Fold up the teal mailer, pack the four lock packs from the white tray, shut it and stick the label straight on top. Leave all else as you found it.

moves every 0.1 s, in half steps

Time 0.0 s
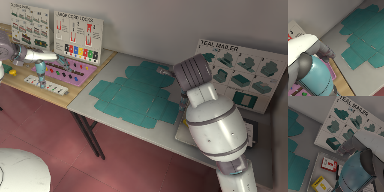C548 R544630366500600499557501582119t521487652i530630654m506630655e572651270 L394628402500600500443500418119t521513652i530370654m506370654e295643344

hold
R500496500 L500496500
R500488500e501486497 L500488500e500492500
R500476500e500474496 L500478500e500482500
R499466498e498466495 L499468498e499470498
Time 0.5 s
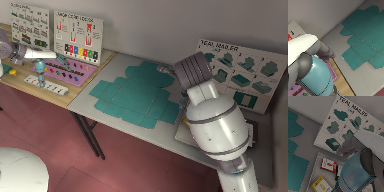C548 R544627366500600499557501582119t521487652i530630654m506630655e572648270 L394626402500600501443501418119t521513652i530370654m506370654e295641344

R499460498e494464496 L499460498e497460497
R500450500e491456500 L500450500e497450499
R500442500e491452504 L500442500502500499500e498444501
R500442500502500499500e491452504 L500442500e496444502
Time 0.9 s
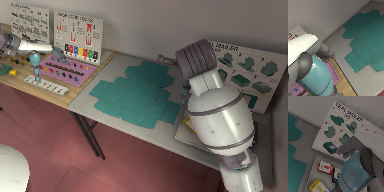C548 R544617366500600499557501582119t521487652i530630654m506630655e571639270 L394616402500600501443501418119t521513652i530370654m506370654e295631344

R500448500e492456501 L500450500e497448499
R500450500e494456501 L500452500e497450499
R500456500e494458501 L500456500e497454499
R500460500e494460501 L500458500e499458498
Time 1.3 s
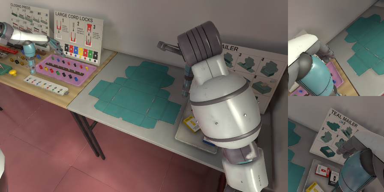C548 R544608366500600500557500582119t521487652i530630654m506630655e569630270 L394607402501600501443501418119t521513652i530370654m506370654e294620344

R500462500e493462499 L500460500e499458498
R500456500e494458501 L500456500e499454498
R500454500e494458501 L500456500e497454499
R500454500e492458501 L500456500e499456498
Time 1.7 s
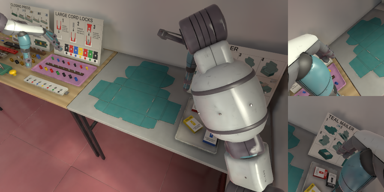C548 R544598366500600500557500582119t521487652i530630654m506630655e568622270 L394597402501600501443501418119t521513652i530370654m506370654e294611344

R500454500e491458500 L500456500e499454498
R500456500e492458497 L500456500e498454496
R499454498e492456497 L500454500e498452496
R499454498e492456497 L499454498e498452496
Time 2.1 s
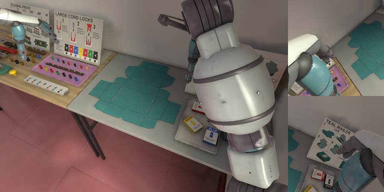C548 R544589366500600500557500582119t521487652i530630654m506630655e566613270 L394588402501600501443501418119t521513652i530370654m506370654e293602344

R500452500e490454498 L499452498e497452497
R500454500e489456496 L500454500e498452495
R500454500e489454494 L500454500e497450493
R500454500e488452492 L500456500e494450492
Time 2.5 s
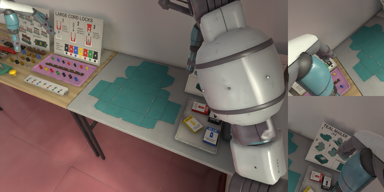C548 R544579366500600500557500582119t521487652i530630654m506630655e564604269 L394578401501600501443501418119t521513652i530370654m506370654e293591343

R500456500e487454490 L500456500e494448492
R499456498e484454489 L500456500e494446492
R500462500e483456486 L500460500e493446490
R500472500e481462482 L500468500e492452486
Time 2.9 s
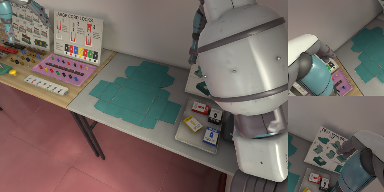C548 R544571366500600500557500582119t521487652i530630654m506630655e561594267 L394570401501600501443501418119t521513652i530370654m506370654e292580341

R501486502e482474484 L501482502e493462488
R501498502498500501500e483492492 L501494502500500500500e497478493
R501508502e489506500 L503504501498500501500e499494498
R502504504
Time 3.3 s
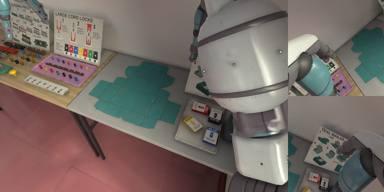C548 R544569366499600499557501582119t521487652i530630654m506630655e558592265 L394568402500600500443500418119t521514652i530370654m506370654e291574339

R501498502 L501498502
hold
hold
hold
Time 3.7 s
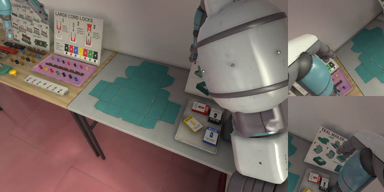C548 R544570366499600499557501582119t521487652i530630654m506630655e558592265 L394568402500600500443500418119t521514652i530370654m506370654e291574340

B502502502
B506508505
B511515509
B516522514
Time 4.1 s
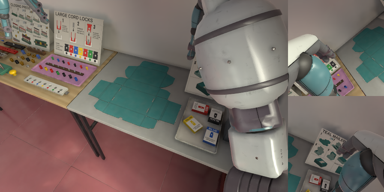C548 R542569370499600500556500583119t521487652i530630654m506630655e556592270 L391567404500600501444501417119t521514652i530370654m506370654e288574341

B520527518
B524532521
B526535522
B528537523
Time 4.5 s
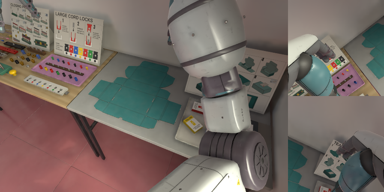C548 R528569392499600500551501586119t521487652i530630654m506630655e548592292 L376568418500600501449501414119t521514652i530370654m506370654e277575349

B528538524
B527537524
B525535523
B523531520
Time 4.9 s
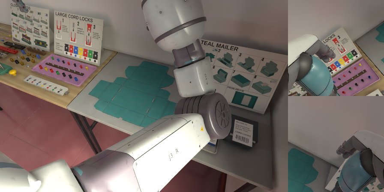C548 R510569417500600499545501589119t521487652i530630654m506630655e537592319 L356568433500600500455500411119t521514652i530370654m506370654e263575357

B519526517
B515520513
B510514509
B506507505
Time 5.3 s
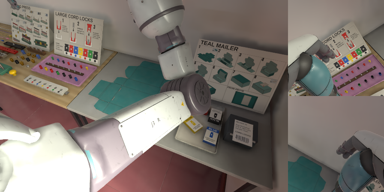C548 R498569432500600499542501591119t521487652i530630654m506630655e530592334 L344568441500600500458500409119t521514652i530370654m506370654e254575361

hold
hold
hold
hold
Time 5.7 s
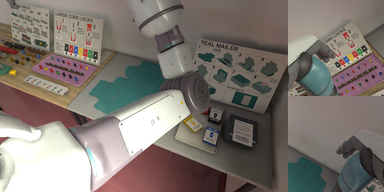C548 R498569432500600499542501591119t521487652i530630654m506630655e529592335 L344568440500600501458500409119t521514652i530370654m506370654e253574361

hold
hold
Li499500500m500503500
Li497500500m500524497
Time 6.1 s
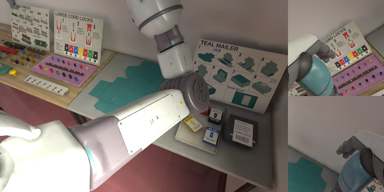C548 R498569432500600499542501591119t521487652i530630654m506630655e529592335 L344568441500600500458500409119t521514652i530370654m506371654e253574361

Li494500500m501558479
Li493500499m502566450
Lm502544446
Lm502516464
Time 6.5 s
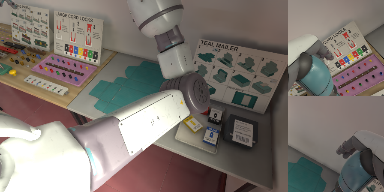C548 R498569432500600499542501591119t521487652i530630654m506630655e529592335 L344568440500600500458500409085t521514652i522374654m508443607e253574361

hold
Lm500501496
hold
Ri499500500m500497500
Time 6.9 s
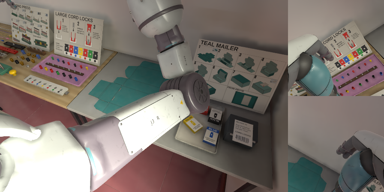C548 R498569432500600499542501591119t521487652i530630654m506630654e529592335 L344568440500600500458500409083t521514652i522374654m508446593e253574361

Ri497500500m500476497
Ri494500500m501442479
Ri493500499m502434450
Rm502456446
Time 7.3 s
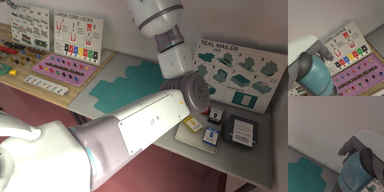C548 R498569432500600499542501591087t521486652i523627654m507561617e529592335 L344568441500600500458500409083t521514652i522374654m508446593e253574361

Rm502484464
hold
Rm500499496
R500502500i500499500 Li500501500
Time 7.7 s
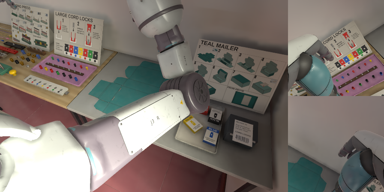C548 R498569432500600499542501591083t521486652i522626654m509554594e529592335 L344568441500600500458500409083t521514652i522374654m508446593e253574361

R508522494500488500500t500504501i500495500e525504472 L525520502500512500500t500496501i500505500
R517550488503472501500t500507501i500493500e548516440 L561548506501526497500t500493501i500507500
R528572483503462501500t500510501i500494499e550534424 L589568509501536497500t500490501i500506499
R531578482503458503500t500510500i500494498 L598570509501538497500t500490500i500506498e519508529
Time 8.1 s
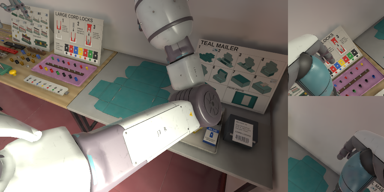C548 R501579430500600500523500597068t522496653i522614655m508554593e536595326 L356578442500600500443500418068t522504653i522386655m508446593e254572363

R531576482503456503500t500510500i500493499 L594568511502540495500t500490500i500507499e540546541
R527578482503456503500t500510500i500492500 L594572511501540493500t500490500i500508500
R523578483503456503500t500510500i500490496 L591572513502540495500t500490500i500510496
R526574484503458503500t500509498i500490490 L593570512502540495500t500491498i500510490
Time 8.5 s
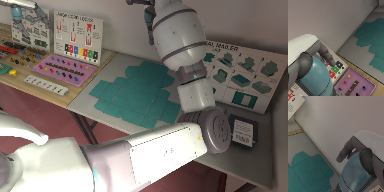C548 R506595426498600502493498600049t522508653i522602652m508554593e541605312 L375592444503600501422503437049t522492653i522398652m508446593e264585372

R529576481503458503500t501510492i500495493e501546447 L594572509501540497500t501490492i500505493
R529578481503458503500t501509488i501497492e496546451 L594572509501538497500t501491488i501503492
R527578482503456503500t500503495i501498495e498538455 L594572509501538497500t500497495i501502495
R528576483503458501500t500501497 L592572510500538496500t500499497
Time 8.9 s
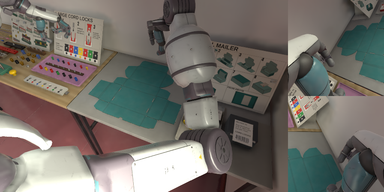C548 R512610423496600504463495593037t522518644i523596642m508554593e541613302 L394607446505600500408504461037t522482644i523404642m508446593e279599381

R526578484503458501500t499501498i500501500 L592572510502538495500t499499498i500499500
R526578484503458501500t501502496i500500499 L592570510502538495500t501498496i500500499
R528576483503458503500i500500499 L592570510503538497500i500500499
R530574483503458501500 L593570512501538497500
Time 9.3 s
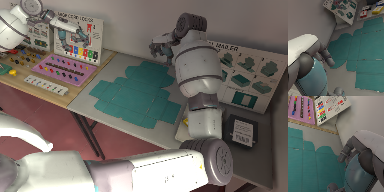C548 R517626420494600505438492578035t523520640i523596641m508554593e541617296 L413621448507600499401507488035t523480640i523404641m508446593e297610387

R528576483501458502500t500500499 L592572510501540497500t500500499
R526576484501460502500i500500501 L592572510501540497500i500500501
R522578486503462501500 L592570510503538497500
R521578489503464501500 L592570510503538497500
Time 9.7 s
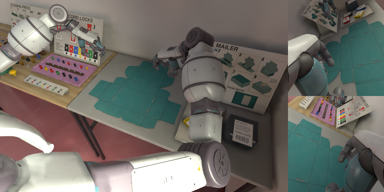C548 R522641416492600505418490557035t523520640i523596642m508554593e540619295 L432636450509600497402509516035t523480640i523404642m508446593e316617393

R518580492500468500500 L587572510503536497500
R515580495500474500500 L585578511501534497500
R510580502500482500500 L574588514501528497500
R508580508500488500500 L560596513502522499500
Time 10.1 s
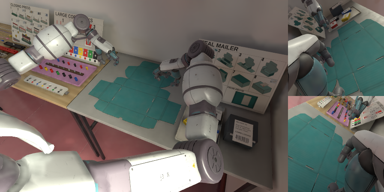C548 R525658416490599504410489543035t523520640i523596642m508554593e537621298 L448653453510599495408511538035t523480640i523404642m508446593e337620396

R503578512 L542604512502512499500
R499578513 L529608511
R498556510501500497500 L513582510
R498524505 L502538505
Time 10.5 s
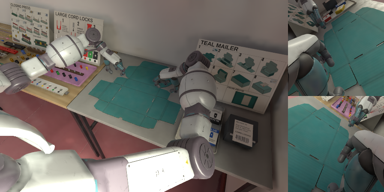C548 R525671418490599504409489541035t523520640i523596642m508554593e533624301 L454671455509599494410511541035t523480640i523404642m508446593e348625394

L499504503
hold
hold
L500500500
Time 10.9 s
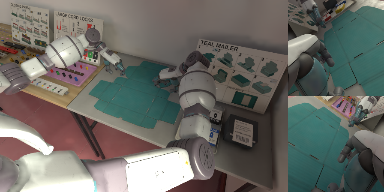C548 R525671418491599504409490541035t523520640i523596642m508554593e533624301 L453671455510599495409511541035t523480640i523404642m508446593e348625394

hold
R503500501
L500498500
hold
